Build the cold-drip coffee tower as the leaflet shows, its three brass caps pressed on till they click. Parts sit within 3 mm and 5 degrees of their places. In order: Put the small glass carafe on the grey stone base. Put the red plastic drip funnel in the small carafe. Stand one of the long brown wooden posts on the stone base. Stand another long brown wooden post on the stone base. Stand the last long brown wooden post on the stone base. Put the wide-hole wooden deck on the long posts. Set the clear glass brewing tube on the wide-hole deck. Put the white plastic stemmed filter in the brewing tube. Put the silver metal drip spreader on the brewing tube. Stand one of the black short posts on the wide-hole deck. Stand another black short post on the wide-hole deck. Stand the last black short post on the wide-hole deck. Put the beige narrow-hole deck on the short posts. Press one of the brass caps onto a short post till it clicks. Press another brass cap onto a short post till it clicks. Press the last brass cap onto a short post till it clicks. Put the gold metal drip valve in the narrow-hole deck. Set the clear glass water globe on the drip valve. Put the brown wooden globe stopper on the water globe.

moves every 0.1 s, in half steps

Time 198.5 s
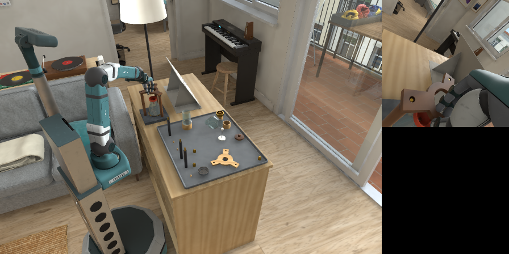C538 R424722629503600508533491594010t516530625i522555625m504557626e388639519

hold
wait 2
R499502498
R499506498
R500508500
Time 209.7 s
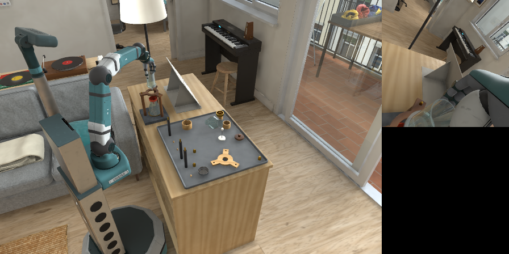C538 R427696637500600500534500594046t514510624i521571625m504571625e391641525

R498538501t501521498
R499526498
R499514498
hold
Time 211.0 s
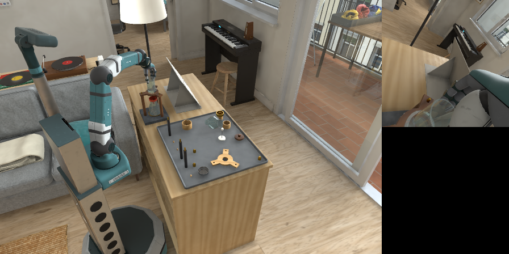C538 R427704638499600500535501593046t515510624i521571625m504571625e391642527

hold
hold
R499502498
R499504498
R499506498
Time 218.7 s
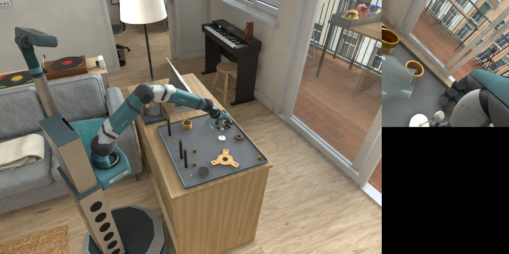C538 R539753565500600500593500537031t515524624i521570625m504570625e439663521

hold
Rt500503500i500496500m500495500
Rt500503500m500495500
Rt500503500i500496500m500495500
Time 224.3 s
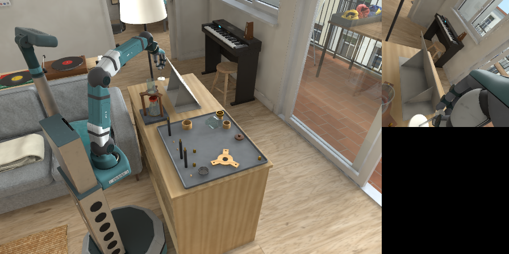C538 R446675620500600499548500587005t516535624i521557625m504553625e392639518

R427500556501482502500
R430502556501484502500
R438506551501486502500
R447510542501488502500
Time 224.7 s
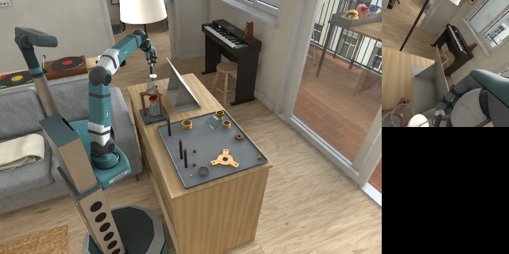C538 R432675632500600499538500592005t516535624i521557625m504553625e391640523

R460520530500492500500
R474528518500494500500
R489530508
R495524503
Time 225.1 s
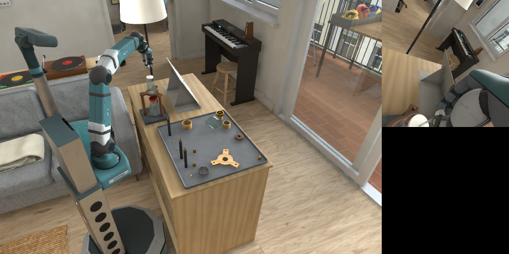C538 R427680636500600499534501594005t516535624i521557625m504553625e391641525

hold
R500504500
R500500500502500499500
hold
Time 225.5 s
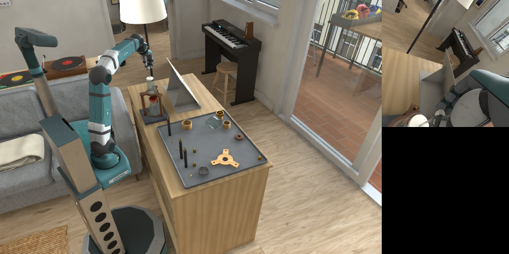C538 R427682636500600500534500594005t516535624i521557625m504553625e390641525

Rt502509498
hold
R500502497503500500500
R500504497504500499500
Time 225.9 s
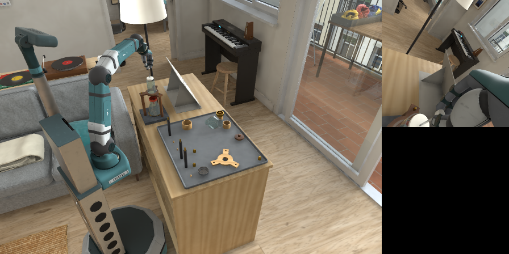C538 R427682636500600501534499594005t517535624i521557625m504553625e390641524

R500506497506500498500
R499506498506500498500
R500504500
hold
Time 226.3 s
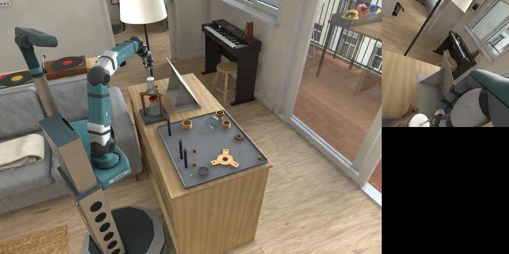C538 R426683636502600504534495594005t517535624i521557625m504553625e389640522

hold
hold
hold
R500500500501502502500t500509497m500498499
R501500502500502503500
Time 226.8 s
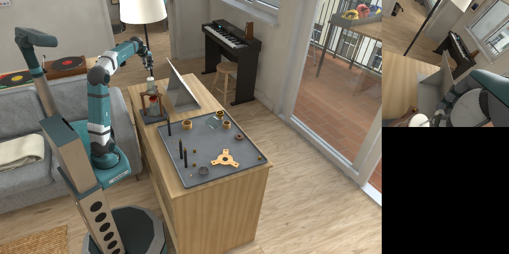C538 R427683636501600505535495594005t517535624i521557625m504553625e389640522

R503500500
R503502500497502502500
R502506499
R502510499500502503500
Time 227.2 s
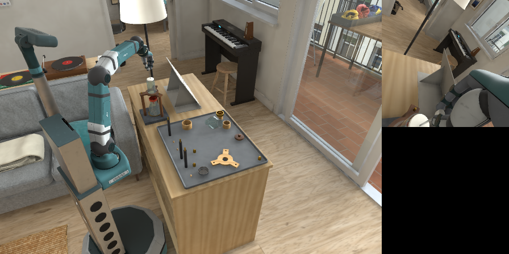C538 R427684636500600503536497593005t516536624i521557625m504553625e390640523

R500514500
R500518500
R501522502
R500524500
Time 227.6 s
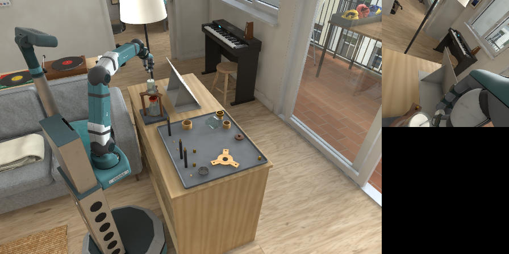C538 R427688636499600503536497593005t516536624i521557625m504553625e390640523

R500524500
R498522501
R498524501
R501522502
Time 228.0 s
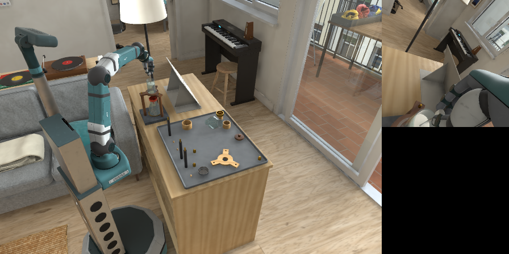C538 R427693637499600503536497593005t516536624i521557625m504553625e390640523

R500522500
R500522500
R499522498
R500524497t499508497
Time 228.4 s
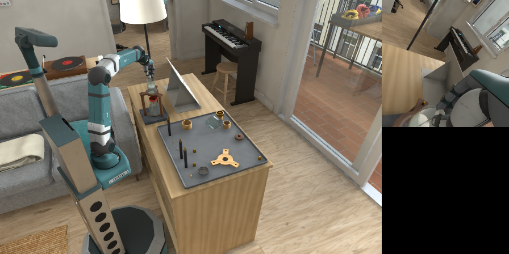C538 R427698636499600503536497593005t516536624i521557625m504553625e390640523

R500522497
R500520500
R500516500
R500516500
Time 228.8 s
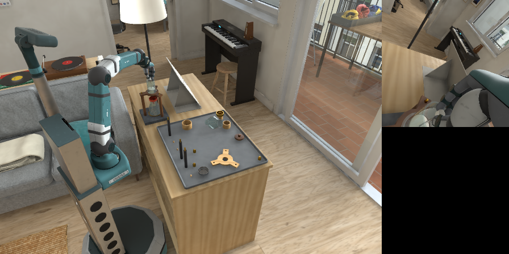C538 R427702636499600503536497593005t516535624i521557625m504553625e390640524

R500514500
R500510500
R500508500
hold
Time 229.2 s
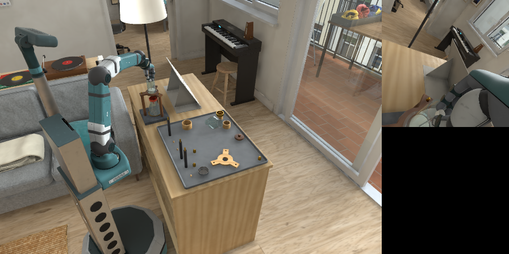C538 R427704636499600503536497593005t516535624i521557625m504553625e390641524

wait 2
R500504497
R500506497
hold
R500506500
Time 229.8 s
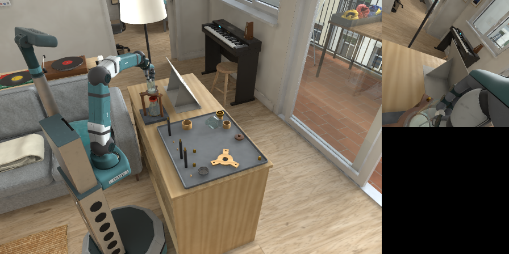C538 R427704636500600504536497593005t516535624i521557625m504553625e390640524

hold
hold
Rt500504499i500496499m500499500
Rt500501500i500499500m500501500
Rt500498500i500502500m500502500
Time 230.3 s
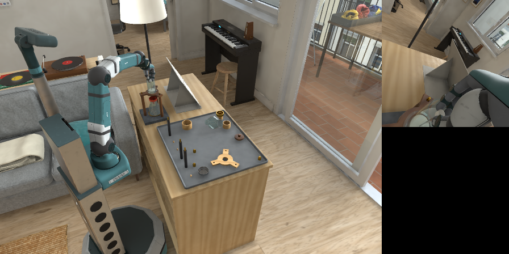C538 R427704636500600504536497593006t516534624i521558626m504553625e390640523

Rt500497500i500504500m500504500
Rm500503500
Ri500502500
Rm500503501
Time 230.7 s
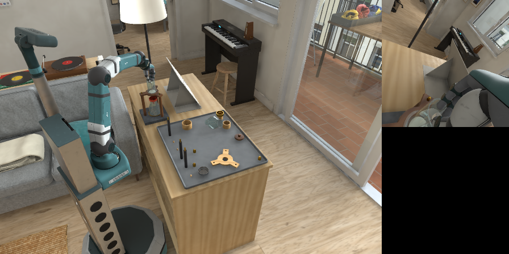C538 R427704636500600504536497593009t516533624i521561625m504554624e390640523

Rt500497500m500504502
Rm500505502
Rt500496500
Rm500505502
Rt500496501m500505502
Rm500506502
R498502501t499497501i500498499m499506501
R498500501t500502500i500496499m500504500
R498496501t500506499i500494498m499500500
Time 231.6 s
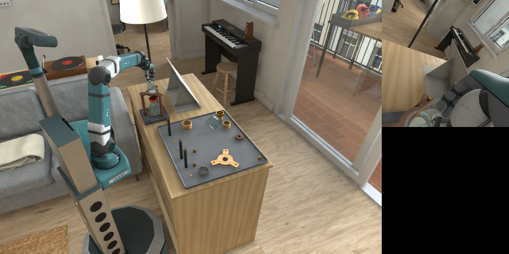C538 R427704636499600503536497593010t515533623i521559625m504557624e390640523

R500492500t501507498i500495498m500498500
R500488500
R500486500i500498500
R500486500
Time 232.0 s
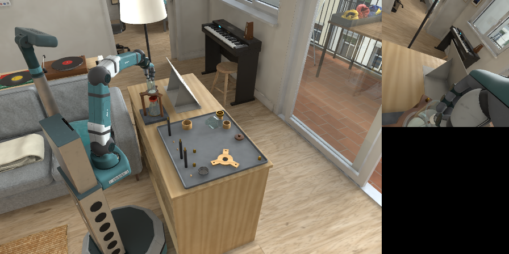C538 R427702636499600503536497593000t516540621i521554623m504555624e390640523

R500486500t499493503i500506502m500503501
R500486500t499497502i500504501m500502501
R500486500t499494502i500503501m500503501
R500488500t500502500i500497500m500499500
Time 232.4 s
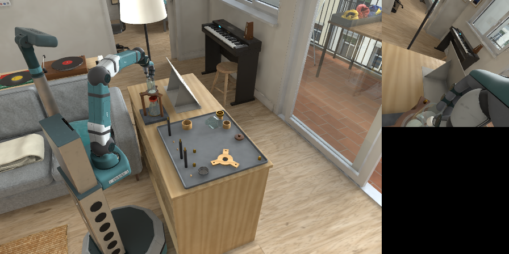C538 R426699636499600503536497593007t515536624i521558625m504557625e390640523

R500488500t500500501i500501500m500501500
R500488500t500505499i500499499m500499499
R500488500t500499501i500502501m500502501
Rm500501501
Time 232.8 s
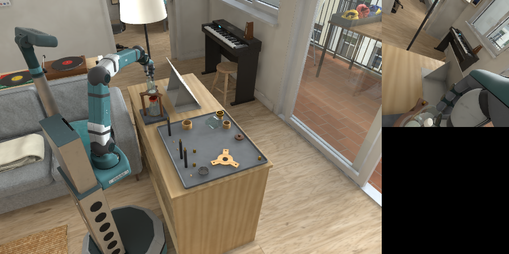C538 R426697636499600503536497593004t515538624i521557624m504557624e390640523

R500496500i500501501
Rt500499500
hold
hold
R502490496
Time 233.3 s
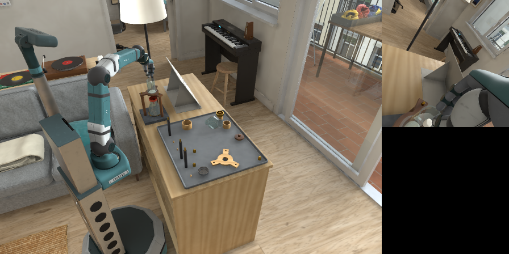C538 R426696636499600503536497593008t515535624i521558625m504558626e390640523

R506480491
R517482476500504500500
R531494461500508500500
R544502447498512501500
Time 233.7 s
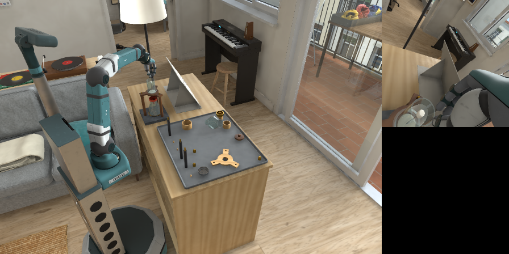C538 R431694630500600503540497592008t515535624i521558625m504558626e389639520

R551506437497514500500
R559508427497516500500
R563510419499518498500t500497500i500503500m500504500
R566510417499520498500
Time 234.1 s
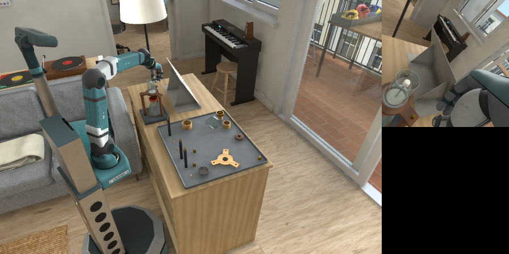C538 R442695616500600503550498586011t515534624i521560625m504560626e388637511

R568510419497520500500t500494500i500505500m500506500
R569510418497520500500t500494500i500506500m500505500
R569510418497522500500t500495500m500505500
R570512415497522500500t500493500i500507500m500506500
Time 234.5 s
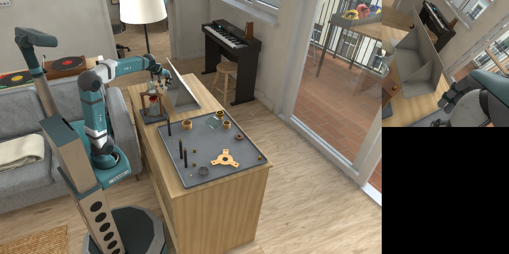C538 R455697599500600502563499578023t515528624i521566625m504566626e386636505

R568512416497522500500
R565512415497522500500t500492500i500508500m500507500
R563514412498524501500t500495500i500504500
R561518409498524501500t500492500i500508500m500508500
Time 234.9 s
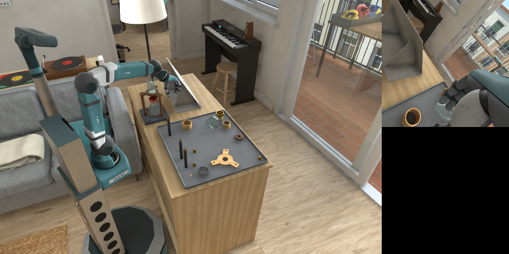C538 R467700582499600501575500567038t515521624i521573625m504573626e384636501

R560518407499524498500t500495500i500504500m500505500
R557520404499524498500t500491500i500509500m500508500
R556522402497524500500t500496500i500504500m500504500
R553522402497526500500t500491500i500509500m500509500
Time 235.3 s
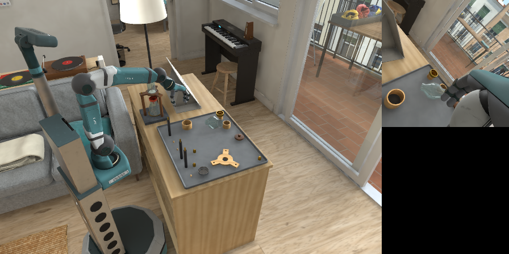C538 R478705564500600500585500553053t515513624i521581625m504581626e382636499

R549524400499526498500t500496500i500504500m500504500
R549524400499526498500t501490500i500509500m500509500
R548526401499524498500t501496500i500504500m500504500
R548526401498526501500t500491500i500508500m500509500
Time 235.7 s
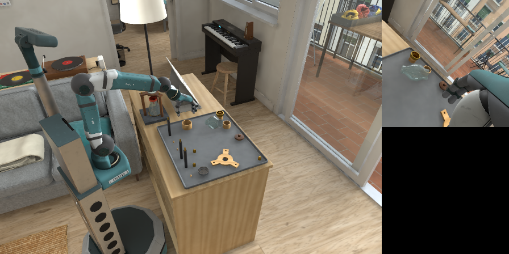C538 R487710545500600500593500537069t515505624i521589626m504589626e381636498

R546524402498526501500t500494500
R545524400499524498500
R545526400499524498500i500502500
R544526399499524498500
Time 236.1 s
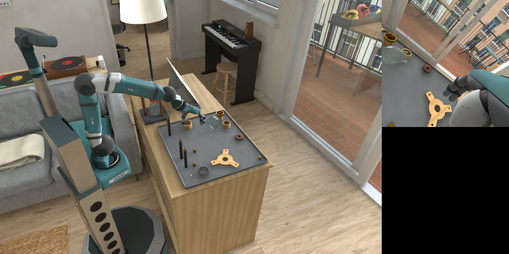C538 R495715526500600501598500520080t515499624i521594626m504594626e384636499

R544526399498524501500
R544528399498524501500
R543532401499522498500
R542544410499520498500
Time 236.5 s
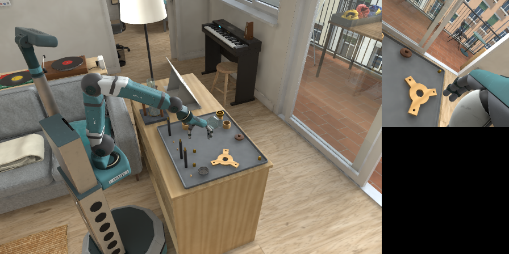C538 R503721507500600500600500503080t515499624i521594626m504594626e391637499

R536556419499516498500
R526576440499512498500
R515592463499508498500
R508602480
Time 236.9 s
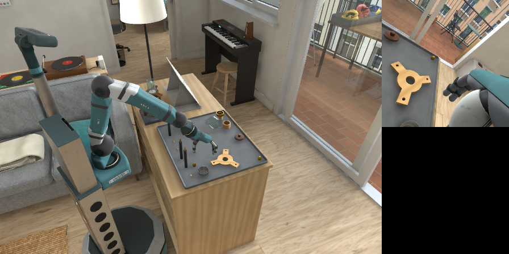C538 R508737497500600500600500495080t515499624i521594626m504595626e402639497

R506604491
R504594495
R500584497
R498568497500500500500
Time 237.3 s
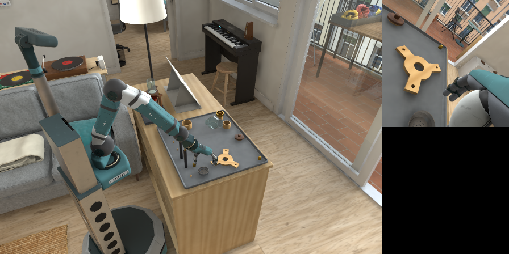C538 R508756496500600500600500495080t515499624i521594626m504595626e414643497

R499554498
R499540498
R498528501
R500514500
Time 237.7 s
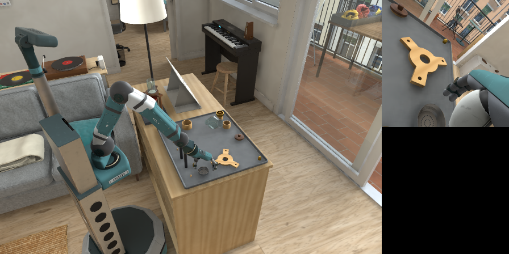C538 R508764496500600500600500495080t515499624i521594626m504595626e420645496

R500506500
hold
hold
R498506501
R498512501
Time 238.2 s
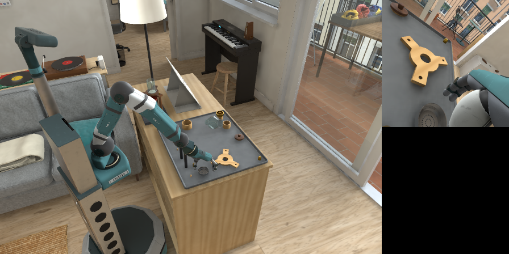C538 R508764496500600500600500495080t515499624i521594626m504595626e421646496

R500518500
R500520500
R500518500
R500514500
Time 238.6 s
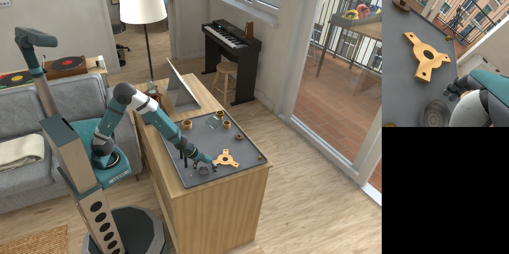C538 R508768496500600500600500495080t515499624i521594626m504595626e423647496

R500508500
hold
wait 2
Rt500505500i500496500m500496500
hold
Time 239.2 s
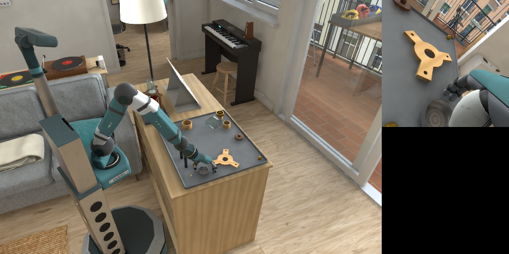C538 R508769496500600500600500495079t515500624i521594626m504594626e424648496

Rt500505500i500496500m500496500
Rt500505500i500496500m500495500
Rt500505500i500496500m500495500
Rt500505500i500496500m500495500
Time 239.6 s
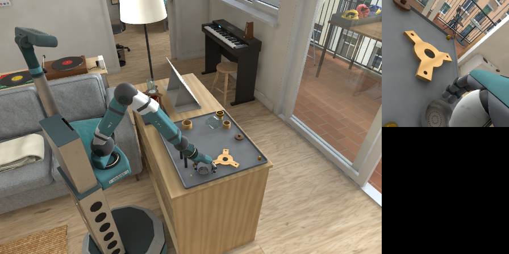C538 R508769496500600500600500495067t515506624i521588626m504588626e424648496

Rt500504500i500496500m500495500
Rt500504500i500496500m500495500
Rt500504500i500496500m500495500
Rt500504500i500495500m500495500
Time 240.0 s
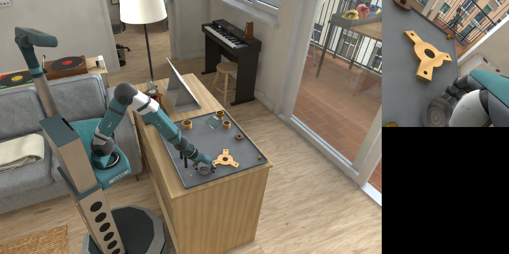C538 R508769496500600500600500495057t515511624i521584626m504582626e424648496

Rt500504500i500495500m500494500
Rt500499500i500495500m500494500
Rt499500500i500499500m500499500
Rt500506500i500498500m500499499
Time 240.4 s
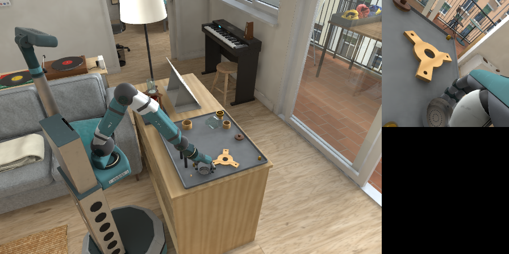C538 R508769496500600500600500495053t515510624i521579626m504578626e424648496

Rt500513499i500496499m500499499
Rt501516498i500493499m500496498
Rt501514499m500495499
R500492500i499490499m500493499
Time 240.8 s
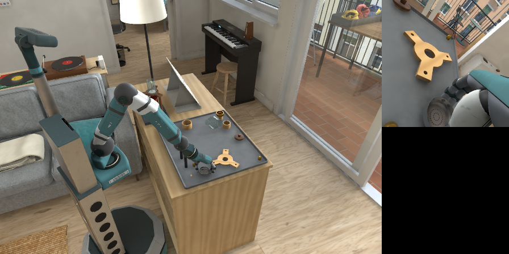C538 R508769496500600500600500495051t515514624i521580625m504579625e424648496

R501480502
R501464502t501514498
R500450500i500492499
R499436498
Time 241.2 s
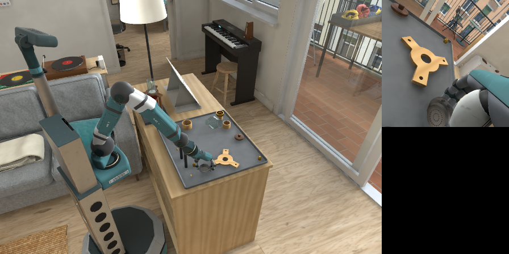C538 R508763496500600500600500495050t515513625i521579625m504578625e420645496

R502422499
R503412500
R502406503
R500402503
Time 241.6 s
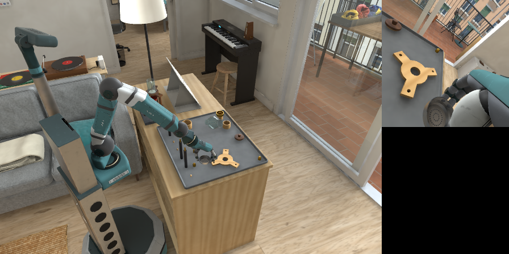C538 R509745496500600500600500495050t515513624i521579625m504578625e408641497

R500400503
R496402508500498500500
R490404517500496500500
R481412533500492500500
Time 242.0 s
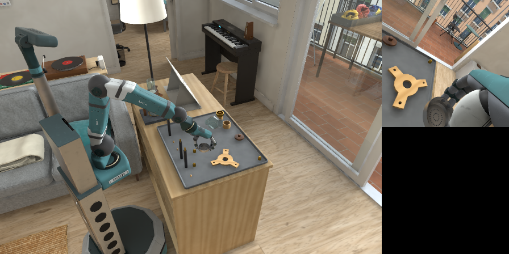C538 R508725498500600500600500497050t515513624i521579625m504578625e397638498

R474424550500488500500
R465440566498484501500
R459456577500482503500
R456468584501480502500
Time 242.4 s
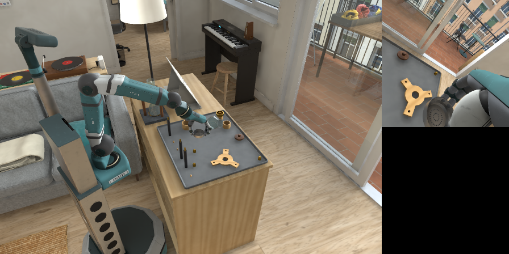C538 R501712510500600499600500507050t515513624i521579625m504578625e387636499

R455472590500478500500
R455474593500476500500
R456474594501476502500
R456474594501476502500
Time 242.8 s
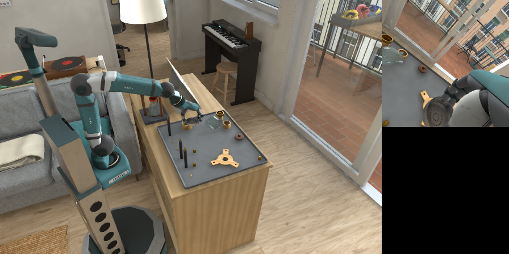C538 R492706527500600499597500523050t515513624i521579625m504578625e380636498

R455474597503476500500
R454472598503476500500
R453474596501476502500
R452478595501474502500
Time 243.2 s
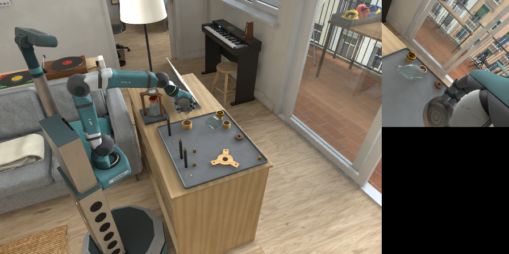C538 R483701545500600499592500540050t515513624i521579625m504578625e377636497

R450478596500474500500
R449478594503474500500
R447480595503476500500
R446482594501476502500
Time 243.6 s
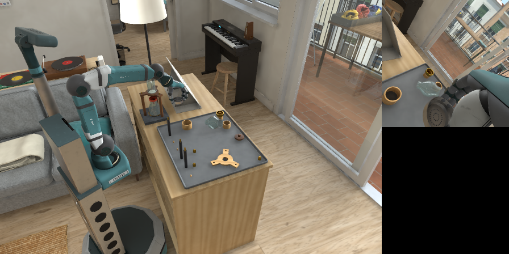C538 R474696563500600500583500555050t515513624i521579625m504578625e377636496

R445482592501474502500
R442484592500474500500
R440488593503476500500
R443488593503476500500
